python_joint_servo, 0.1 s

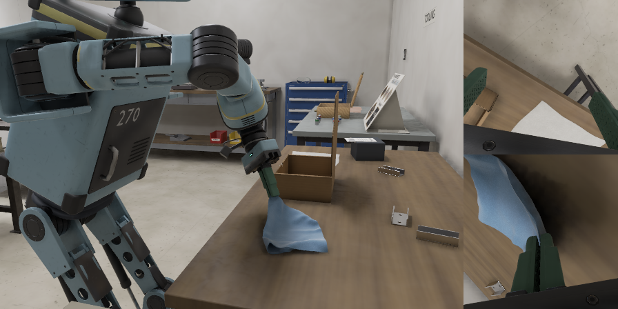R joints 120 -9 -119 92 75 -88 56, 460 16 70, 43 -39 -82, -61 55 -57, 2. L joints 110 107 -73 140 -79 98 -125, 255 432 224, 0 0 -100, -36 93 0, 110. Torso joints 435. Base. Camera 633 -866 378, -29 93 -23, 95 30 -1
right.servo_j([2.092, -0.162, -2.079, 1.607, 1.302, -1.542, 0.985])
right.gripper.move(0.002)
left.servo_j([1.922, 1.861, -1.273, 2.446, -1.374, 1.711, -2.173])
left.gripper.move(0.110)
torso.move(0.435)
base.move(0.000, 0.000, 0.000)

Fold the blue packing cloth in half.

right.servo_j([2.044, -0.221, -2.110, 1.577, 1.260, -1.566, 1.030])
right.gripper.move(0.001)
